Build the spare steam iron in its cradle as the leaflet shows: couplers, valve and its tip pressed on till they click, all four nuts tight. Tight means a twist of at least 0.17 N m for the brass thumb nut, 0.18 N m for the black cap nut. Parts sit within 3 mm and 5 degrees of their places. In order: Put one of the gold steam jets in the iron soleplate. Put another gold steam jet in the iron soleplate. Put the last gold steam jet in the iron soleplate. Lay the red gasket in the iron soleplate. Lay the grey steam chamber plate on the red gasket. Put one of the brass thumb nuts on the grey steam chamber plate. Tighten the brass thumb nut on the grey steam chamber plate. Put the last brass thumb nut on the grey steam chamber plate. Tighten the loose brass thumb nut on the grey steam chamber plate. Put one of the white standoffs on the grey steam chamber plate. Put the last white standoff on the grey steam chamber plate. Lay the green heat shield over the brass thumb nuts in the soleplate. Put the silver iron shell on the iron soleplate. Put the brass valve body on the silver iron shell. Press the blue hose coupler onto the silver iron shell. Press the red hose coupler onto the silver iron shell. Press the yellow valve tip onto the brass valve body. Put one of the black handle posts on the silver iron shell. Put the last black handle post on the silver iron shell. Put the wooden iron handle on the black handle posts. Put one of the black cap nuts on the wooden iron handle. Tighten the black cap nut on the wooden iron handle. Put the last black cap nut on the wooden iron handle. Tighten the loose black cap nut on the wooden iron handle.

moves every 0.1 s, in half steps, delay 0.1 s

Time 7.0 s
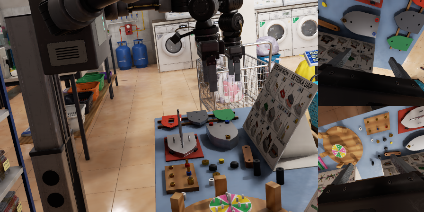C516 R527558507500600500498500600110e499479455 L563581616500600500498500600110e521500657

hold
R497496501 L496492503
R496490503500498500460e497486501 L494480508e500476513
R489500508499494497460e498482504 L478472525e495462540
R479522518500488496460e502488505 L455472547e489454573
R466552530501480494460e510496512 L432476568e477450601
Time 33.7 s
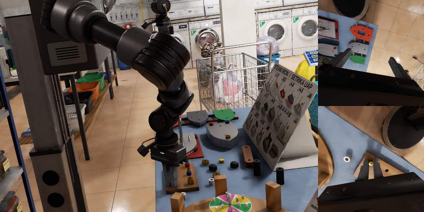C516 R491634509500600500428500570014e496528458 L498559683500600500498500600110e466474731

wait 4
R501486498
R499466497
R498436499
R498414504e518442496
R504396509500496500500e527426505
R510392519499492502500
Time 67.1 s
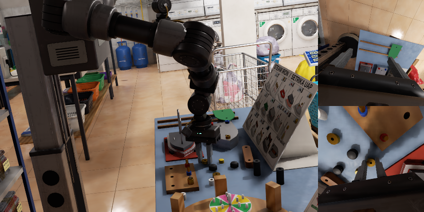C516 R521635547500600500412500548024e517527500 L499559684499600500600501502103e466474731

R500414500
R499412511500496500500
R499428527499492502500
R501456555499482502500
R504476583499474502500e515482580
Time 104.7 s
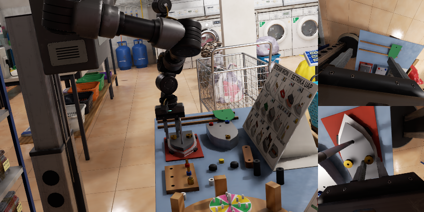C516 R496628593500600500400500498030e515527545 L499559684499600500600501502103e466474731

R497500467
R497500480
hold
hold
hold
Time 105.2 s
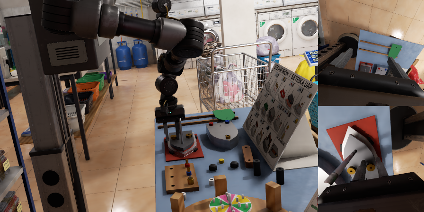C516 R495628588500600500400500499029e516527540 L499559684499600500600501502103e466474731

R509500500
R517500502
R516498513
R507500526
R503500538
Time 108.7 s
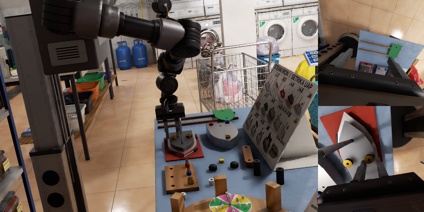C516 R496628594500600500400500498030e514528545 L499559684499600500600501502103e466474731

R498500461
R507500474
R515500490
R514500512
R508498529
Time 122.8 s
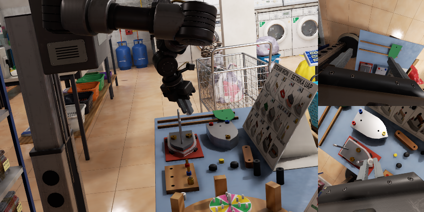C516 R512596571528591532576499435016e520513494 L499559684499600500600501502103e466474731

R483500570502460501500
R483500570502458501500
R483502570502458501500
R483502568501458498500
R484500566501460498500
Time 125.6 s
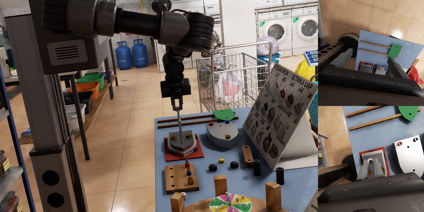C516 R503602605500590543600500501016e521521519 L499559684499600500600501502103e466474731

R498560499
R498570499
R498576499
R498572499
R498556499
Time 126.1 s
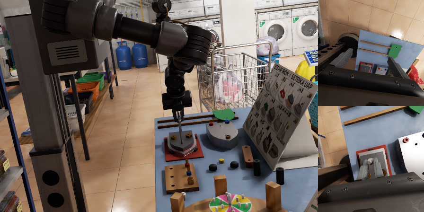C516 R503616605500591543600500501016e517531519 L499559684499600500600501502103e466474731

R498542499
R498530499
R498524499
R498514499
hold
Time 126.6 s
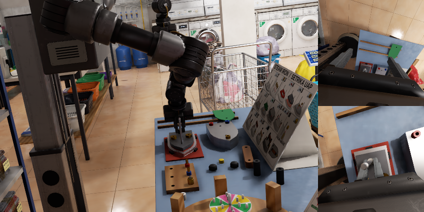C516 R503627605500590543600500501016e514538519 L499559684499600500600501502103e466474731

hold
hold
R500500500500500500500
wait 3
R500500500500500500515
R500500500500500500509
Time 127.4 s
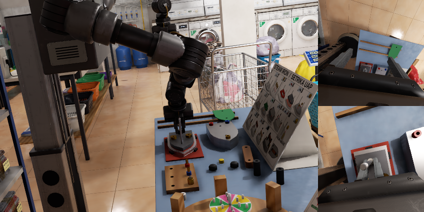C516 R503627605500590543600500501016e514538519 L499559684499600500600501502103e466474731

hold
hold
hold
hold
R500500500500500500504
hold
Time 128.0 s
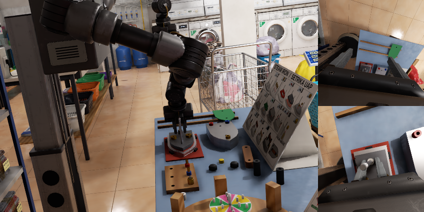C516 R503627605500590543600500501025e514538519 L499559684499600500600501502103e466474731

R500498500
R500488500
R499472497498500499500
R498444490
R498416478499500502511
R499404459
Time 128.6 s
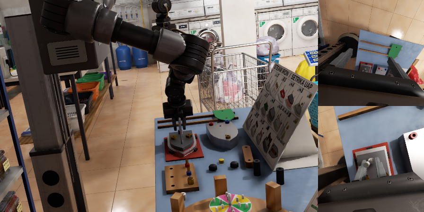C516 R503622605500591542600499501025e516535518 L499559684499600500600501502103e466474731

R501408437
R501420417
R500428405
R495438398
R491448392e488444394
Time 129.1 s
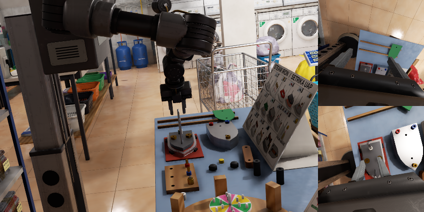C516 R503601589500590543600500501036e520520502 L499559684499600500600501502103e466474731

R491466387e475456388
R496480383e460470382
R497502381e444494378
R498522384
R498538388
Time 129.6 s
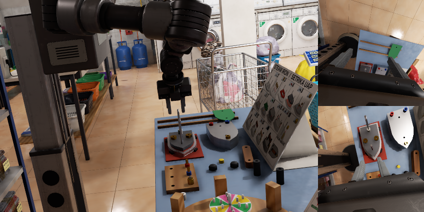C516 R501593562500591542600500501036e512511474 L499559684499600500600501502103e466474731

R498546393498500499500
R497548397
R497550394
R498550393
R499550389e422498434
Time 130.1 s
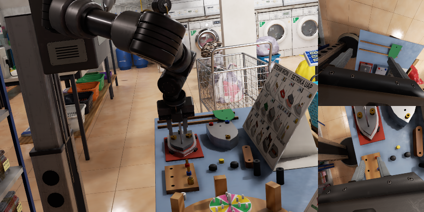C516 R500603535500591542600500501036e492515450 L499559684499600500600501502103e466474731

R498550391
R498550391500500500500
R496550392
R498548393
R497548410
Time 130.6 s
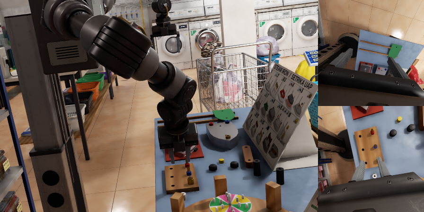C516 R500616508500591542600500501036e474515436 L499559684499600500600501502103e466474731

R498548431
R498542461
R498532483
R499518497
R500508500
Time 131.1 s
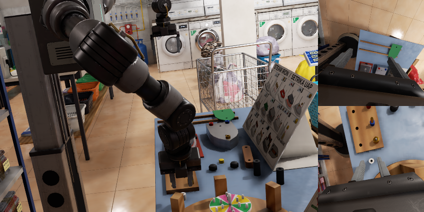C516 R499627493499591542600500501036e469518434 L499559684499600500600501502103e466474731

hold
hold
R500508500
R500518500
R497530501
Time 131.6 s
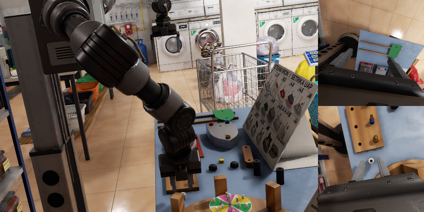C516 R499629493500591542600500501036e469519434 L499559684499600500600501502103e466474731

R496536498e516516513
R496530498e514514512
R500520500e510508507
R500510500e503508504
Re502502501
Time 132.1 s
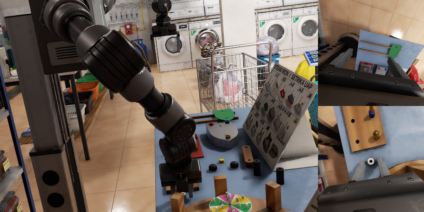C516 R498635493500591542600500501036e472522437 L499559684499600500600501502103e466474731

hold
R499500502499500502477
hold
R500500500
hold
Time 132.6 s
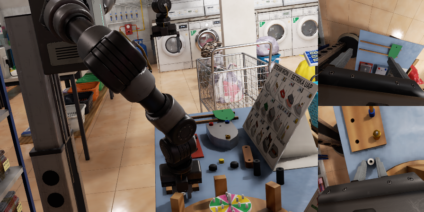C516 R498636493499591541600501501020e472522437 L499559684499600500600501502103e466474731

hold
hold
R500500500501500498494
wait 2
R499484502
R498466504
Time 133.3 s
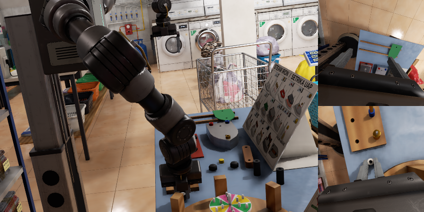C516 R498636493500591542600500501017e472522437 L499559684499600500600501502103e466474731

R500438513
R499422529
R502422557
R502436582
R504450604
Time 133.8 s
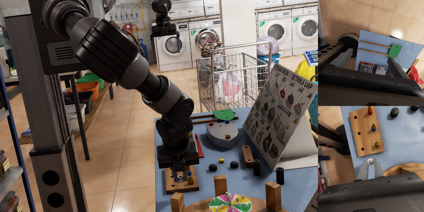C516 R498621499500591542600500501017e470516434 L499559684499600500600501502103e466474731

R503460610
R503462615
R502464612e579506560
R504464613
R509464613
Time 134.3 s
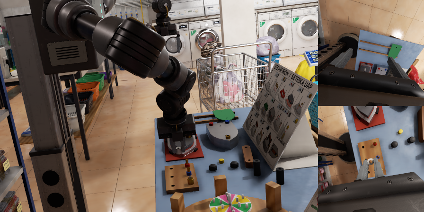C516 R499611525500591542600500501017e485517444 L499559684499600500600501502103e466474731

R507466612
R504466613
R505468611
R508470610
R510474611e566488616
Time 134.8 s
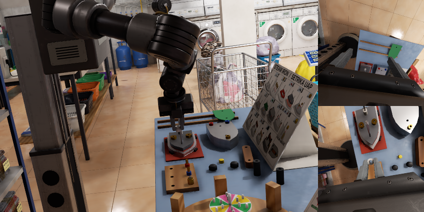C516 R501602553500591542600500501017e505518465 L499559684499600500600501502103e466474731

R508478606
R507482590
R504488565
R502500535
R501512516
